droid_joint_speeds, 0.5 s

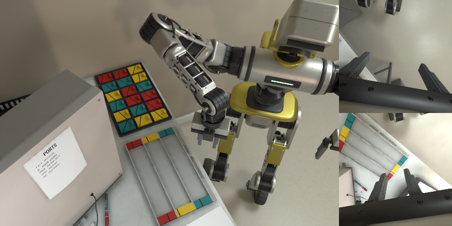R joints -32 135 46 119 124 -76 54, 359 -202 323, 0 0 -100, 0 100 0, 38. L joints 102 59 -76 130 -69 104 -106, 310 208 321, 0 0 -100, 0 100 0, 110. Torso joints 419. Base. Camera 905 -190 1176, -59 -15 -80, -26 97 1

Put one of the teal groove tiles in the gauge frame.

[0.00, 0.00, 0.00, 0.01, 0.00, 0.00, 0.00, 0.66, 0.00, 0.00, 0.00, 0.00, 0.00, 0.00, 0.00, 0.00, 0.000, 0.000, 0.000, -0.594]
